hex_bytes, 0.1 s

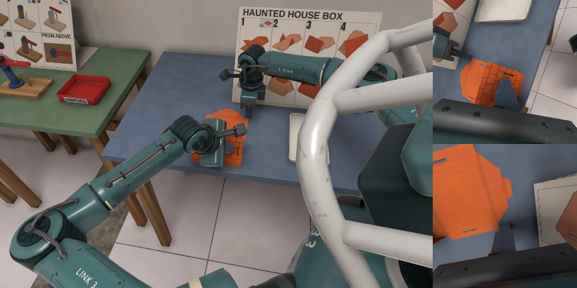R 86 614 680, 1 100 5, 19 -5 98, 0. L 16 567 491, 41 78 47, -6 54 -84, 0. Base. Camera 627, -3 74 67, 100 3 0

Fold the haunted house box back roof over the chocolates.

8057DE7FE800800800FFF800800800800800800FF3800800800
